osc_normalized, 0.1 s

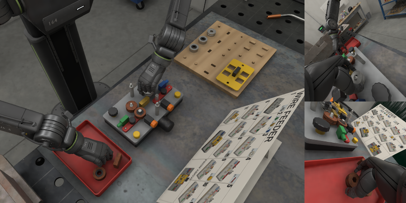R 563 -232 23, 0 0 -100, 77 63 0, 29, tips 12 10 104, 13 68 105, 5 37 62, -8 34 55, -18 33 50. L 505 32 77, 0 0 -100, -3 100 0, 21, tips 12 -17 104, 13 -62 105, 5 -38 53, -9 -36 47, -18 -35 43. Base. Camera 905 -339 778, -41 40 -82, 70 71 0

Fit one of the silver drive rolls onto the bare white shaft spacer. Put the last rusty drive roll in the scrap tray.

[0.000, 0.000, 0.000, 0.000, 0.000, 0.000, 0.26, 0.000, 0.000, 0.000, 0.000, 0.000, 0.000, 0.000, 0.000, 0.000, 0.000, 0.000, 0.000, 0.000, 0.000, 0.000, -0.001, 0.001, -0.006, 0.000, 0.000, 0.000, 0.54, 0.000, 0.038, 0.006, -0.001, -0.038, 0.006, 0.000, 0.000, 0.000, 0.000, 0.000, 0.000, 0.000, 0.000, 0.000, 0.000, 0.000, 0.000]
